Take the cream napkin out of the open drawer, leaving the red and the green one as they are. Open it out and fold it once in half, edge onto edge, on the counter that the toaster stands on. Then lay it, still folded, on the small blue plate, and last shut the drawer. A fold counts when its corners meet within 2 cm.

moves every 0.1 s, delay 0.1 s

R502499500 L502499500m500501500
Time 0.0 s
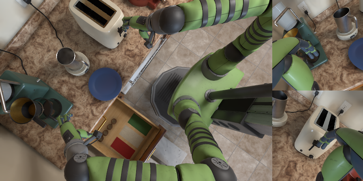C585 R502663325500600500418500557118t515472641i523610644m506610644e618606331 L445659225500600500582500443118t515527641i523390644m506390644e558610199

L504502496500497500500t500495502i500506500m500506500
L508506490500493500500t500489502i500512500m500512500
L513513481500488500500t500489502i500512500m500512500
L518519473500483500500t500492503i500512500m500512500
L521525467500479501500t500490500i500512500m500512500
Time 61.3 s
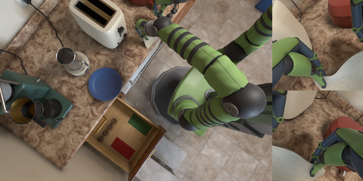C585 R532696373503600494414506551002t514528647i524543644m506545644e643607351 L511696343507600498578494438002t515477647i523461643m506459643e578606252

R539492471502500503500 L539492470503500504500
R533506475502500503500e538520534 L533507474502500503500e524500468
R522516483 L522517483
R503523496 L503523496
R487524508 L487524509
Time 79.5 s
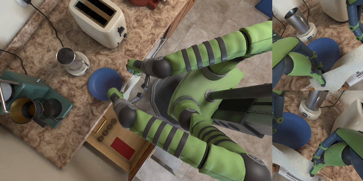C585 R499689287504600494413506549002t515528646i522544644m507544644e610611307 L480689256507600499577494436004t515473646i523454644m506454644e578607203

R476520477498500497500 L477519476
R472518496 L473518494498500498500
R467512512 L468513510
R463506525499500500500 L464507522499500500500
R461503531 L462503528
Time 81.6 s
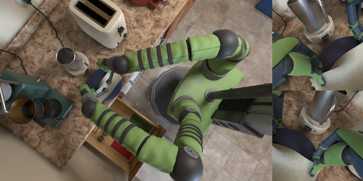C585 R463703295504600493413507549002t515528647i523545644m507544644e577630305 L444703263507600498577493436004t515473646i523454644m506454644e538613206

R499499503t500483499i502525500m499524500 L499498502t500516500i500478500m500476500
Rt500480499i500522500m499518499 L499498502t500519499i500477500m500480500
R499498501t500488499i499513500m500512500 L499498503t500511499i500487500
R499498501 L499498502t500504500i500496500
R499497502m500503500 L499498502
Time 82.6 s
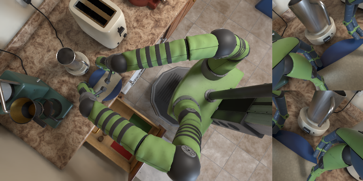C585 R461702296504600493413507549046t515510646i523572644m506571644e576631306 L442702265508600498577493436046t515490646i523429644m506429643e536614207

R500497502500500501500 L499496501
R500495502501500501500 L500496501501500501500
R501494501 L500494501
R502490500501500501500 L501490500
R503486500501500502500 L502485499501500501500
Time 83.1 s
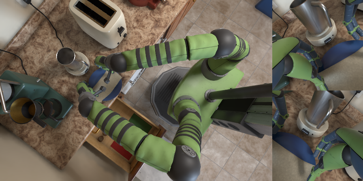C585 R461701296504600494413506549046t515510646i523572644m506571644e576631306 L441701265507600499577494436046t515490646i523429644m506429643e536614207

R507476498 L505477497501500502500
R512470495501500502500 L508470494
R519468490502499501500 L513468490500501502500
R524472487502498500500 L517472487499502502500
R524480486503497499500 L518480486498503502500
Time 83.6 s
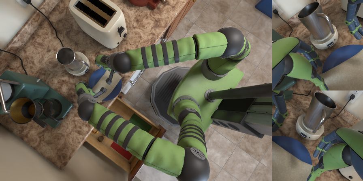C585 R464691295501600496413503549047t515510646i523572644m506571644e580627305 L444691263504600500577496436046t515490646i523429644m506429643e542612206

R521487488502497498500 L515487488498503502500
R513493492 L510493493
R507497497
hold
R502499500
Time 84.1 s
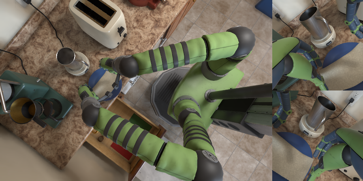C585 R471687291503600498411504546047t515510646i523572644m506571644e586623304 L448687259502600498575497434046t515490646i523429644m506429643e549610205

hold
hold
hold
R502499501
R502499502 L502498501
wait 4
R511497504 L506499488501500501500
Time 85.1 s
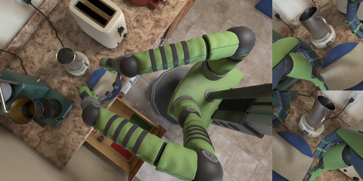C585 R471687291503600498411504546047t515510646i523572644m506571644e586623304 L448687259503600498575497434046t515490646i523429644m506429643e549610205

R522495509500499501500 L512499475501501501500
R537491516 L519499456502501502500
R547489520501499501500e545472513 L525499446503502503500
R553488524501499501500e551472517 L527499438503501503500
R556488525501498501500e554473520 L528499435503502503500
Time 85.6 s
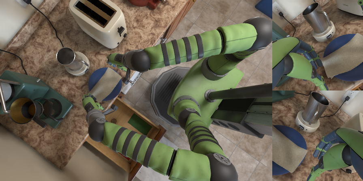C585 R482684297502600498411503545047t515510646i523572644m506571644e596616308 L454687245500600500574500432046t515490646i523429644m506429643e558609203

R557487526 L528500434503501503500
R558487526 L528500433503502503500e535500494
R558488525501499500500 L529500434503502503500e531501495
R557488526501498501500 L528500433503502503500
R555488525 L528500435503501503500
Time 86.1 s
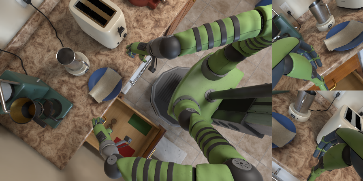C585 R506680308501600499410501544047t515510646i523572644m506571644e619606319 L466687218495600505572507431046t515490646i523429644m506429643e575608200

R552489524 L527500438503501503500
R544491519500499500500 L523499448502501503500
R533493515 L517500460502501502500
R520495509 L510500477
L505500489
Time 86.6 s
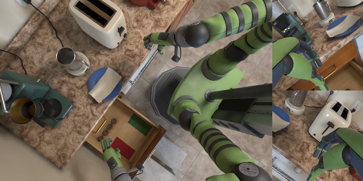C585 R524676316499600499409499542047t515510646i523572644m506571644e638604335 L476687195490599510570514430046t515490646i523429644m506429643e583610197

hold
L501499500
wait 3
R501500501
L500499501
hold
hold
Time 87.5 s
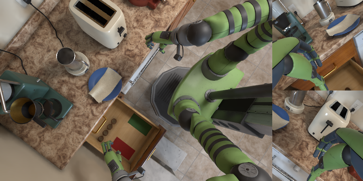C585 R525675317500600500409500542047t515510646i523572644m506571644e640604337 L476687194491599510570513430046t515490646i523429644m506429643e583610197

hold
hold
L508506493502502502500t500496500i500505500m500505500
L517514485504503504500
L528525474508505506500t500496500i500505500m500505500
L535532467510506507500t500495500i500505500m500505500e503505488
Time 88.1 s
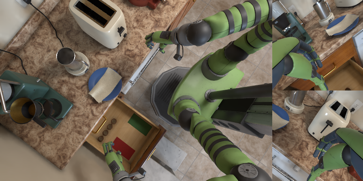C585 R525675317500600500409500542047t515510646i523572644m506571644e640604337 L478689192489599511569516429040t515487646i523432644m506432643e583610196

L540537462512507508500t500495500i500505500m500505500e495505486
L541538461512507509500t500495500i500505500m500505500
L538535464511506508500t500495500i500505500m500505500e476504487
L533531469509506507500t500495500i500505500m500505500e462502492
R500500501 L528527473508505505500t500495500i500505500m500505500
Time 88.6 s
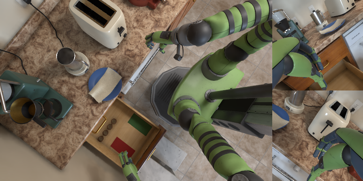C585 R525675317500600500409500542047t515510646i523572644m506571644e640604337 L493704178479594528559535427025t515480647i523440644m506440643e581612190

L524522477506504505500t500495500i500505500m500505500e453503495
L520518481505503504500t500495500i500505500m500505500e471507488
L517515484504503503500t500495500i500505500m500505500e497512477
L516514485504503503500t500496500i500505500m500505500e520517466
L516515485504503503500t500496499i500506500m500505500
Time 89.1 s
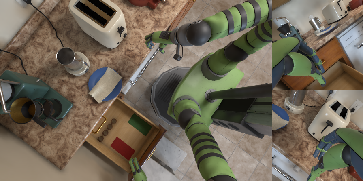C585 R525676317500600500409500542047t515510646i523572644m506571644e640604337 L503713169474588539552547428009t515472647i523448644m506448644e567614185

L521521481505503504500t500496499i500506500m500505500
L528531476507503505500t500496499m500504500
L534542471508503505500t500495499e543551441
L536549471508503506500t500498500i499502499e539557444
L535554474507502505500t500496500i499503498m500502499e533558451
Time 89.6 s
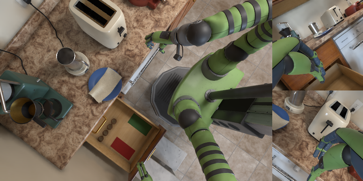C585 R525676317500600500409500542047t515510646i523572644m506571644e640604337 L511721162471584546546555430000t515466646i524454644m506454644e584628165

L534556478506501504500e530557459
L532558481504500503500e526555465
L530559484503499502500i499503499e523552471
L528560487502497501500e528554476
L526561489501496501500e532558480
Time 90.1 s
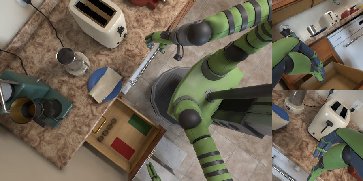C585 R525675317500600500409500542047t515510646i523572644m506571644e640604337 L526747152466576555540565435000t515465646i523455644m507455644e597653147

L524562491e531560483
L522563493500497501500e531564487
L515564497500497500500e521562488
L506563501
L498556504
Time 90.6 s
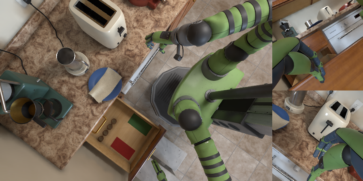C585 R525675317500600500409500542047t515510646i523572644m506571644e640604337 L536773148462574555542567439000t515465646i523455644m507455644e610679140

L494545506
L494530506500500500500
hold
L499505502
hold
